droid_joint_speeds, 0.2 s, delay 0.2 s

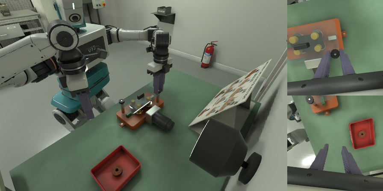R joints 123 62 -93 116 -64 107 8, 355 -274 209, -1 0 -100, 76 -65 0, 41. L joints 92 19 -77 85 -89 103 -133, 488 63 113, 1 -1 -100, 33 95 -1, 27. Torso joints 241. Base. Camera 692 -508 575, -35 69 -64, 89 45 -1

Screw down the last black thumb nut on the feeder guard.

[0.00, 0.00, 0.00, 0.00, 0.00, 0.00, 0.00, 0.68, 0.00, 0.00, 0.00, -0.01, 0.00, 0.00, -0.03, 0.67, 0.000, 0.000, 0.000, 0.00]
